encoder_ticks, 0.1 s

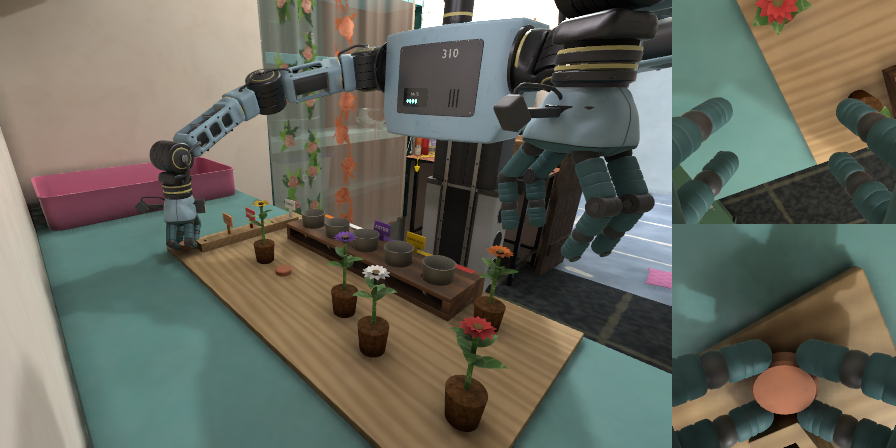R joints 79 37 -109 52 -81 64 -45, 575 -337 14, 0 0 -100, -51 -86 0, 11, tips 19 -13 108, 19 14 108, -19 15 108, -19 -14 108. L joints 119 74 -116 107 -82 90 -84, 442 358 238, 1 0 -100, -44 -90 0, 58, tips 19 37 131, 19 -37 131, -19 -37 131, -19 36 131. Torso joints 711. Base. Camera 823 445 368, -64 -68 -36, -73 68 0
2944,2472,807,2645,1125,2772,1541,11,19,-13,108,19,14,108,-19,15,108,-19,-14,108,3400,2892,733,3270,1110,3067,1088,58,19,37,131,19,-37,131,-19,-37,131,-19,36,131,711,0,0,2048

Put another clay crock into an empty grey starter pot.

3048,2530,783,2753,1133,2833,1580,8,19,-11,108,19,13,107,-19,12,108,-19,-12,108,3400,2894,733,3271,1109,3065,1088,58,19,37,131,19,-37,131,-19,-37,131,-19,37,131,712,0,0,2048
